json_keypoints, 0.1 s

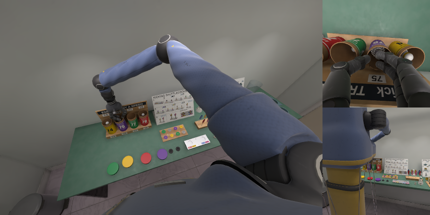R 754 151 203, 0 0 -100, -1 100 0, 14, tips 0 -27 176, 15 9 177, -15 9 177. Base. Camera 134 -26 936, 63 -20 -75, -30 -95 0
{"arm": {"points": [754.3, 150.9, 323.4, 754.2, 133.6, 203.5, 754.0, 167.5, 203.4], "thumb": [0.0, -27.3, 176.3], "index": [15.2, 8.8, 177.3], "middle": [-15.2, 9.5, 177.2]}, "base": [0.0, 0.0, 0.000]}

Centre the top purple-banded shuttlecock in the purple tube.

{"arm": {"points": [754.1, 151.3, 329.1, 754.1, 126.9, 209.1, 753.7, 175.6, 209.1], "thumb": [0.0, -32.3, 176.2], "index": [15.2, 24.8, 178.3], "middle": [-15.2, 25.5, 178.2]}}
